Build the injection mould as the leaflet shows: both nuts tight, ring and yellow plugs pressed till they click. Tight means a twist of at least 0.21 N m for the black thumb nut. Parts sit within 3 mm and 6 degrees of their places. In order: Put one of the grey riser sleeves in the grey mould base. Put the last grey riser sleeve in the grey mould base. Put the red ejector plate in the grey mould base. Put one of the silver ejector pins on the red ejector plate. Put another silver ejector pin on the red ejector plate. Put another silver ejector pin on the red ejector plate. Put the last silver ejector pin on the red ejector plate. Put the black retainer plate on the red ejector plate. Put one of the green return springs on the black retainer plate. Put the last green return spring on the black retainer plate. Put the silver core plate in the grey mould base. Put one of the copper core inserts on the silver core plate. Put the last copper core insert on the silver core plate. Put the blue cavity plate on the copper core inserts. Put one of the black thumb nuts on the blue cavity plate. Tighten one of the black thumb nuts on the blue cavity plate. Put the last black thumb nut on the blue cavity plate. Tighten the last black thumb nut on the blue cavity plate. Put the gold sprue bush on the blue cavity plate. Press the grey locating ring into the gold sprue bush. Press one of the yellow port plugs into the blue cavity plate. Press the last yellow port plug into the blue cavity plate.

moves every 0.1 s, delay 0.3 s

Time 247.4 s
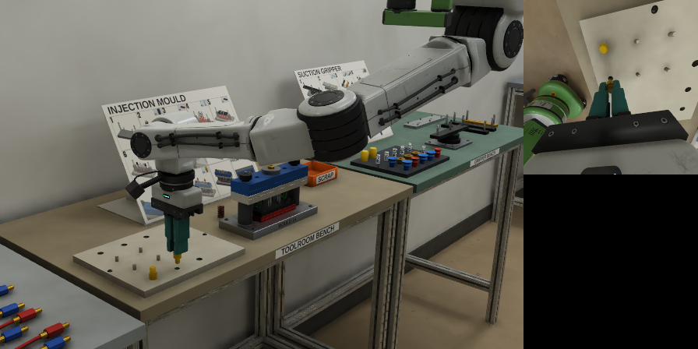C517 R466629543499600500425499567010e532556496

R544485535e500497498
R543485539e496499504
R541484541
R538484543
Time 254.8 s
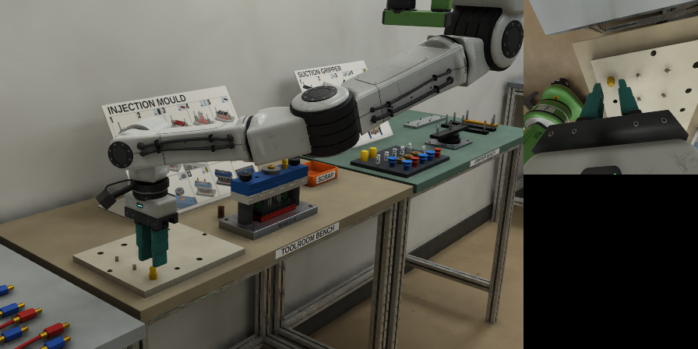C517 R455631531500600501425500566029e530555499

R500507500
R500514500500500500471
R500513501
R500506501
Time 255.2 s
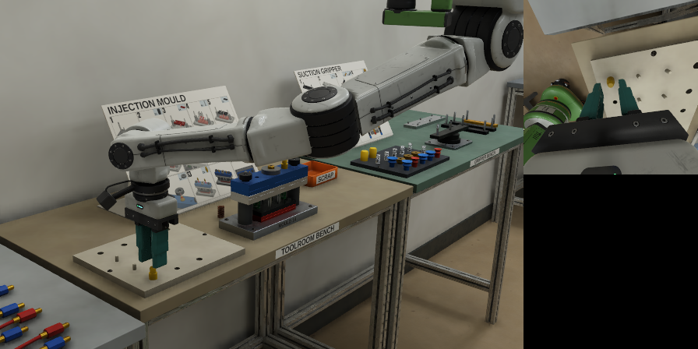C517 R455632531500600500425500566029e530555500

hold
R500500500
hold
hold
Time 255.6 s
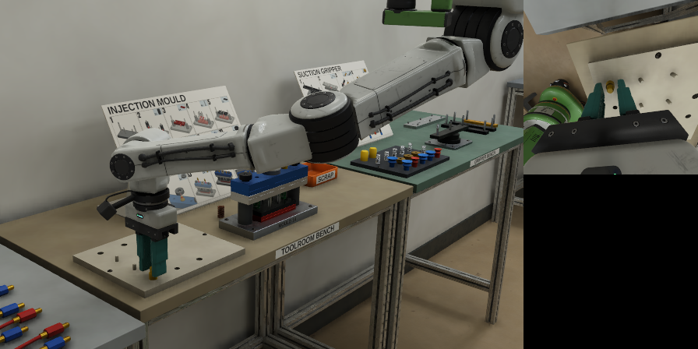C517 R455636532500600500425500566022e530558501

hold
hold
R500490500
R501479501e500487492
R505471507
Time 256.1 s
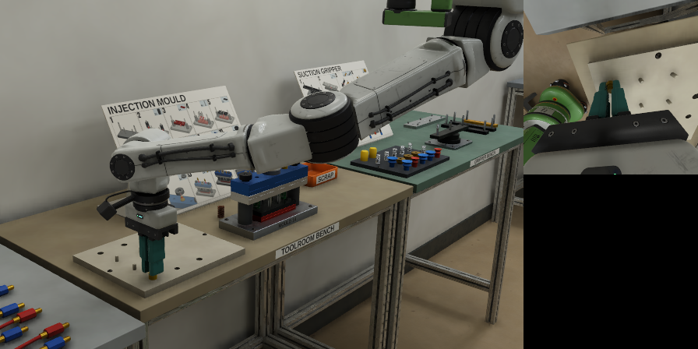C517 R455636532500600500425500566010e530558501

R510469516
R518473529
R526477541e499492497
R530479547e497491500
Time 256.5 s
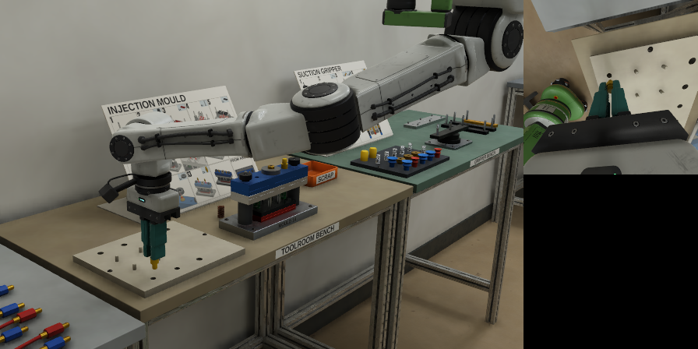C517 R456627534499600500425499566010e530554498

R531479548
R531479549
R530479550
R530480549e488493516
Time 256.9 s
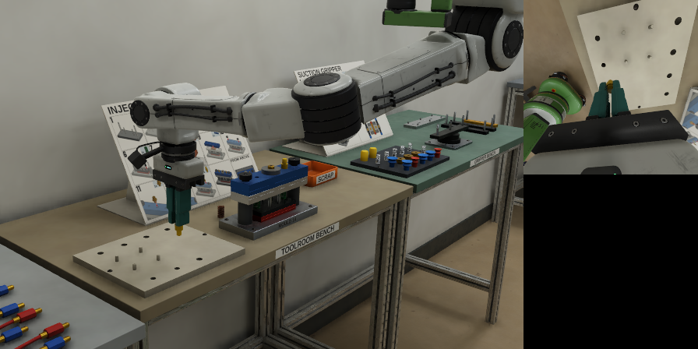C517 R467617551499600500425499566010e530550496

R531480548e486490519
R531479548
R530479549
R530479549
